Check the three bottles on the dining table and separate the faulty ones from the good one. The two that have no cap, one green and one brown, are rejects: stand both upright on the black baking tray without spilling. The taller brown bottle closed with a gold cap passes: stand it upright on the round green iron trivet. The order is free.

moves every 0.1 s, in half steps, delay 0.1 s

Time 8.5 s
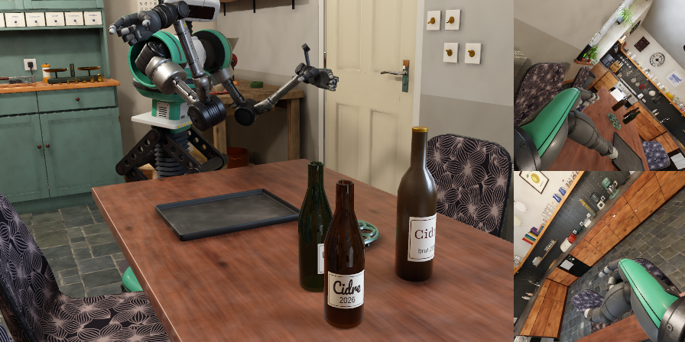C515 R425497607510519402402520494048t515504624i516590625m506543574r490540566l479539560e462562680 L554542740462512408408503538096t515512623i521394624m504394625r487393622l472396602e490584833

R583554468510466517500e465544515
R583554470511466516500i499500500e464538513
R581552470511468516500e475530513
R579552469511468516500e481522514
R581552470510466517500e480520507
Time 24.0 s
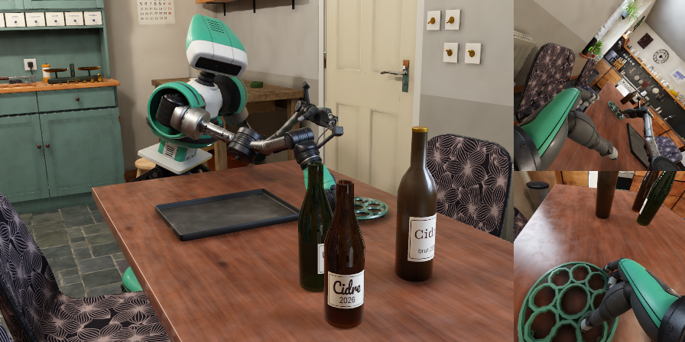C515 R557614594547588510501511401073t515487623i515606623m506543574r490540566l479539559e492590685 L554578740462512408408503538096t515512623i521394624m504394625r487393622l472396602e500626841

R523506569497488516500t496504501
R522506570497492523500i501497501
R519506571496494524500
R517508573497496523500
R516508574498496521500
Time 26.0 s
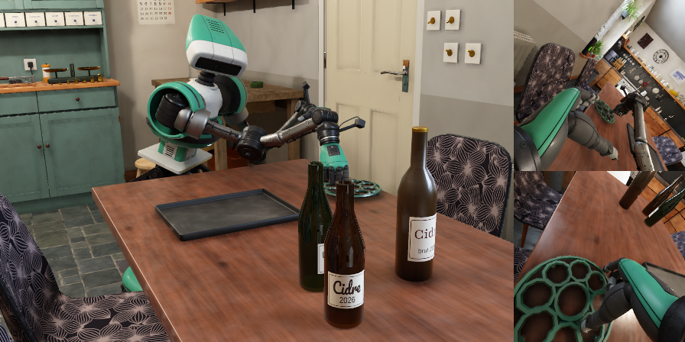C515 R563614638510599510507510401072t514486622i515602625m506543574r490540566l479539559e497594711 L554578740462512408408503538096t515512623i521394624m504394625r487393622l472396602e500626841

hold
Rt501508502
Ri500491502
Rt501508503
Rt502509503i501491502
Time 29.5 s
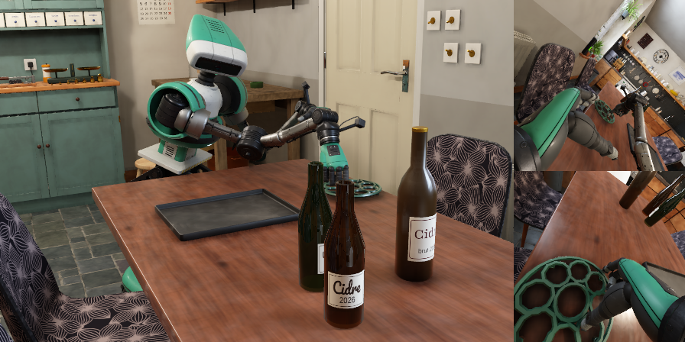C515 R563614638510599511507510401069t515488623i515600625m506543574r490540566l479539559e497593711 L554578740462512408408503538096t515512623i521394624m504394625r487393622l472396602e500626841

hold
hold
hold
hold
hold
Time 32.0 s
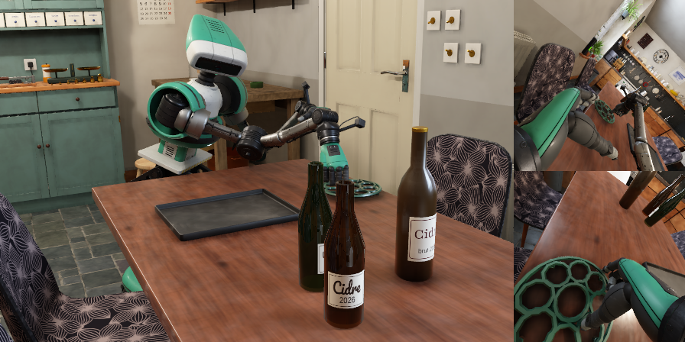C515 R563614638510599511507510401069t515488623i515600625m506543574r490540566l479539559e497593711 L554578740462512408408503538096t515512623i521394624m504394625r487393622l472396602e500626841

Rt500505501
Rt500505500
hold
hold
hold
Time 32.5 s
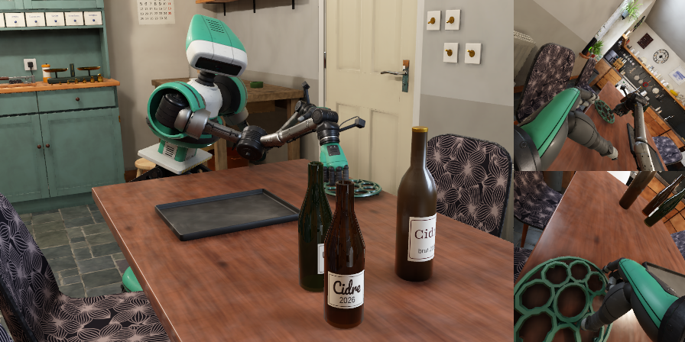C515 R563614638510599511507510401068t515489622i515600625m506543574r490540566l479539559e497593711 L554578740462512408408503538096t515512623i521394624m504394625r487393622l472396602e500626841

hold
Rt499503501
hold
hold
hold
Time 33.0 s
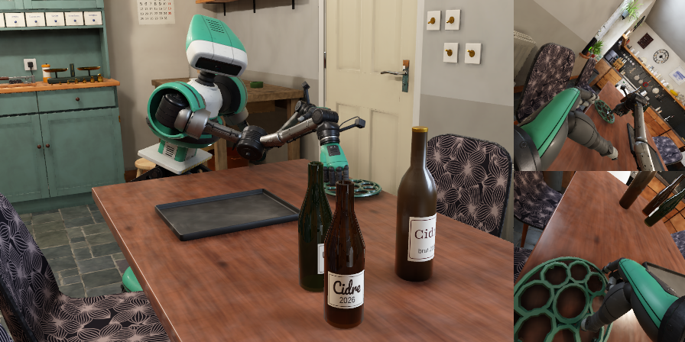C515 R563614638510599511507510401069t515488622i516599625m506543574r490540566l479539559e497593711 L554578740462512408408503538096t515512623i521394624m504394625r487393622l472396602e500626841

hold
hold
hold
R500496500t499509503i500487503e496506494
R498480495e495506481
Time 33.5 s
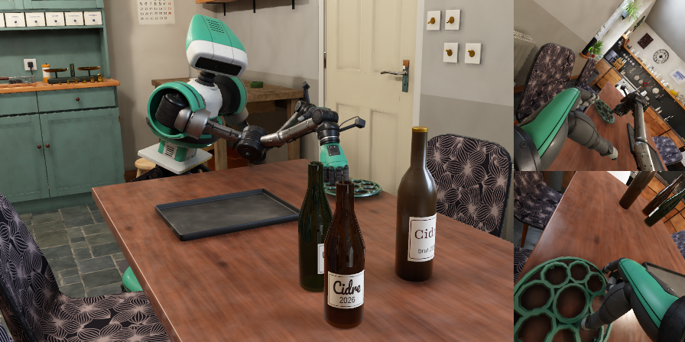C515 R563614638510599511507510401068t515489623i516599625m506543574r490540566l479539559e497593711 L554578740462512408408503538096t515512623i521394624m504394625r487393622l472396602e500626841

R494460484498500499500e495502467
R489448471497504497500t500501501i500495501e494498454
R482450446494510489500t501497499i500505499e486504442
R478462425493516480500i500511498e477512433
R476472415492520477500i500511497e470516428
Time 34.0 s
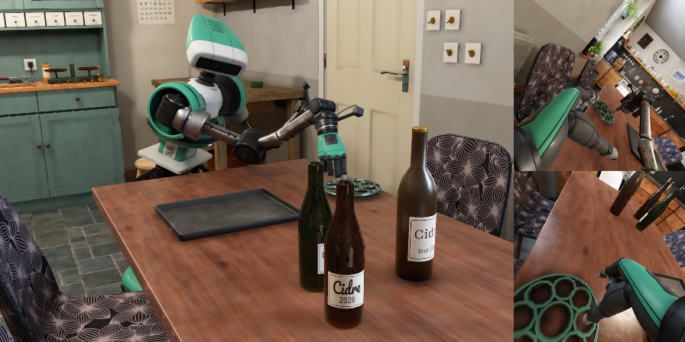C515 R561605631513599508504507400056t514495625i515588628m506543574r490540566l479539559e495594701 L554578740463512408408503538096t515512623i521394624m504394625r487393622l472396602e500626841

R476478415491520475500i500509498e471512437 L500500500
R477480418491520475500e478506456
R477478418491522475500
R477480416491522475500
R477478416489522476500
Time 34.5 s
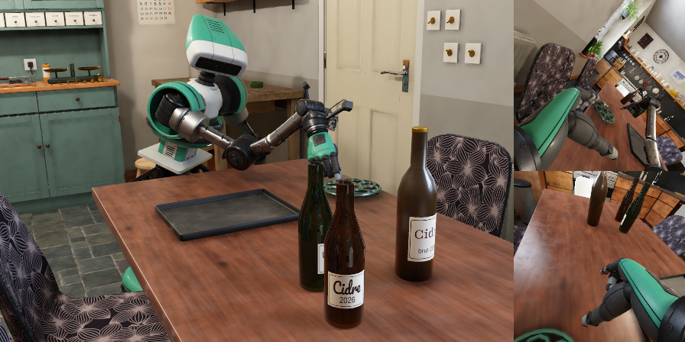C515 R556598606538593496484502401063t515493624i515600626m506543574r490540566l479539559e490596686 L554578740462512408408503538096t515512623i521394624m504394625r487393622l472396602e500626841

R478480421491520476500
R479482428492518479500
R482486440493516482500
R487490455493512486500
R493494475 L500500500
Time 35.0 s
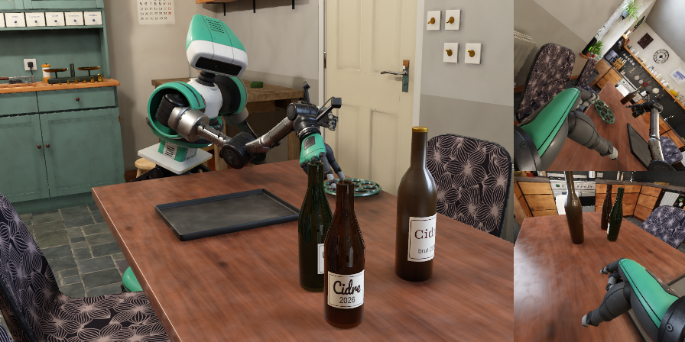C515 R552593586553583482468500405063t515493624i515600626m506543574r490540566l479539559e487592679 L554578740463512408408503538096t515512623i521394624m504394625r487393622l472396602e500626841

R497498492499502497500
hold
hold
hold
R497498497498502499500
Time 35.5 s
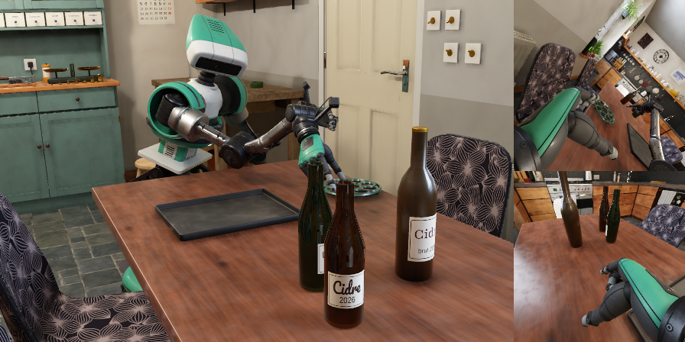C515 R552592584555581481466500406063t515493624i515600626m506543574r490540566l479539559e487592678 L554578740462512408408503538096t515512623i521394624m504394625r487393622l472396602e500626841

R490490483493508497500
R480482465487514494500
R468472447481518489500
R458460432472524484500
R445446420463528480500
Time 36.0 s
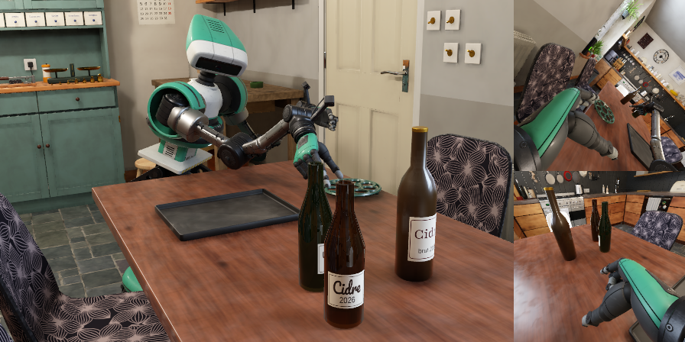C515 R547587574557575466456492411063t515493624i515600626m506543574r490540566l479539559e486592676 L554578740462512408408503538096t515512623i521394624m504394625r487393622l472396602e500626841

R437430414456526476500
R430416415450524474500
R426404420445520472500e470502469
R427392432438512471500e467502470
R432384446436502472500e462502466
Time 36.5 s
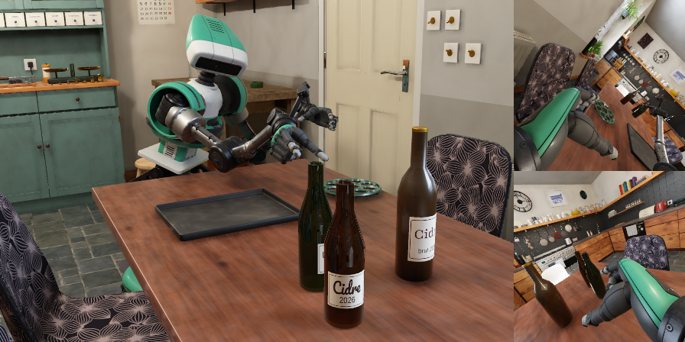C515 R532567552559542431435474429063t515493624i516600626m506543574r490540566l479539559e479593668 L554578740462512408408503538096t515512623i521394624m504394625r487393622l472396602e500626841

R441384461436492477500e457502464
R450392479438480482500e453500462
R466404494444468489500e450498465
R477420508454458495500e447494466
R488446517465450505500e446494468
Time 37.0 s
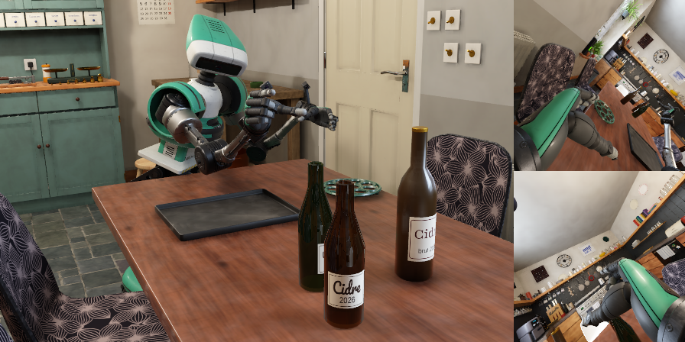C515 R518536542571489430435452442063t515493624i516600626m506543574r490540566l479539559e468592658 L554578740462512408408503538096t515512623i521394624m504394625r487393622l472396602e500626841

R496470520479446513500e445492470
R496498520496444520500e447490473
R493522517509446525500e448486475
R486538513522452529500e449484478
R475552507532460531500e450484479
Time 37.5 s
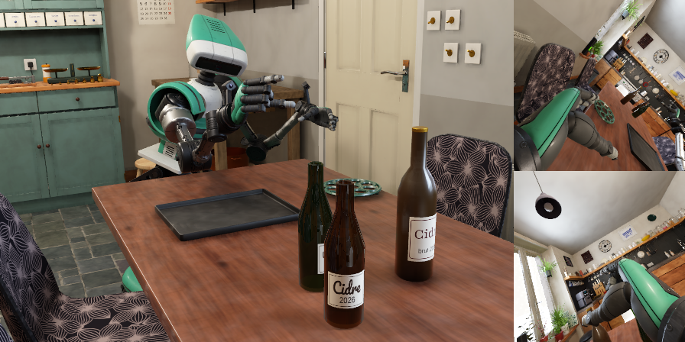C515 R518531549596491473473438426063t515493624i516600626m506543574r490540566l479539559e454589650 L554578740462512408408503538096t515512623i521394624m504394625r487393622l472396602e500625841

R466562503540470533500e451482481
R458564501545478532500e456482485
R450558500546486531500e460480487
R448556499545492528500e465482489
R450548500542498525500e471482492
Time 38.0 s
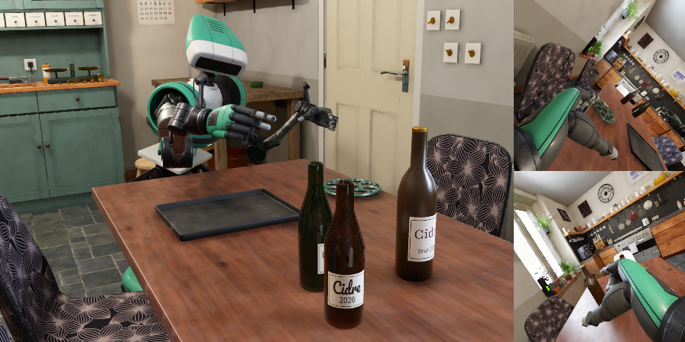C515 R508548550597523502510466406063t515493624i516600626m506543574r490540566l479539559e442585645 L554578740462512408408503538096t515512623i521394624m504394625r487393622l472396602e500626841

R454538500537502520500e475484493
R461528500529504515500e480488496
R471522501521504511500e486492496
R482510501512502507500
R493506501
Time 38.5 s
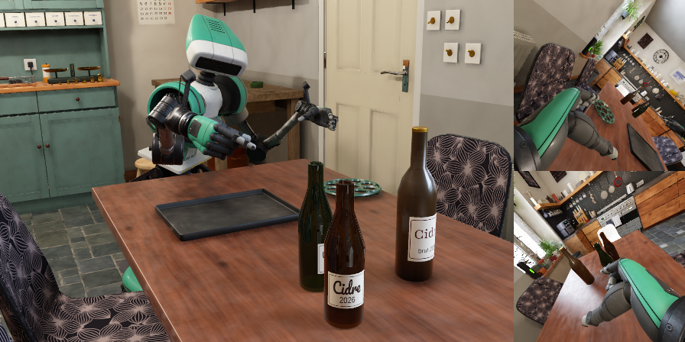C515 R497559550592538510512499401063t515493624i516600626m506543574r490540566l479539559e436582643 L554578740462512408408503538096t515512623i521394624m504394625r487393622l472396602e500626841

hold
hold
hold
hold
hold
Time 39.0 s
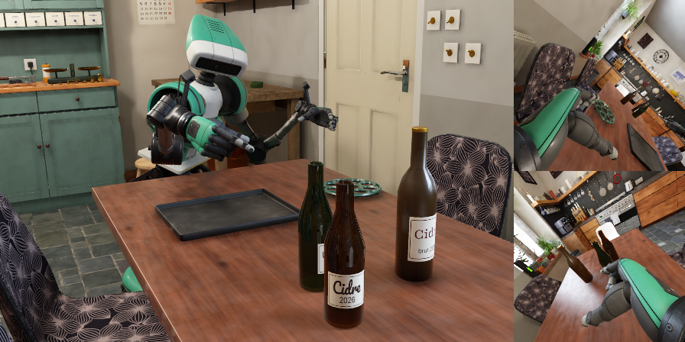C515 R496559550592539511512500401063t515493624i516600626m506543574r490540566l479539559e436582643 L554578740462512408408503538096t515512623i521394624m504394625r487393622l472396602e500626841

R500498500
R500496500
hold
hold
hold
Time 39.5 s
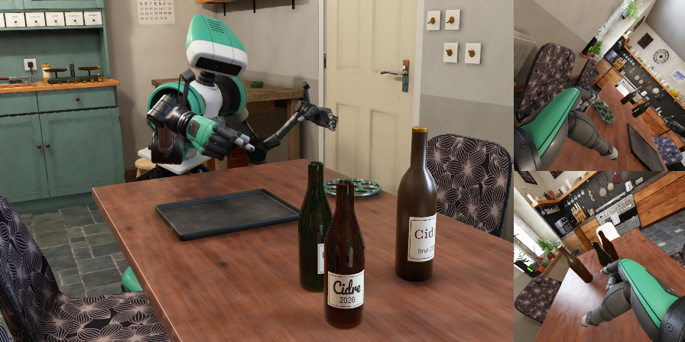C515 R496559550591539511512500401063t515493624i516600626m506543574r490540566l479539559e436581643 L554578740462512408408503538096t515512623i521394624m504394625r487393622l472396602e500626841

R489506504498496504500
R479516508497492507500
R465526511494486513500
R454534515491482516500
R442540518489478519500
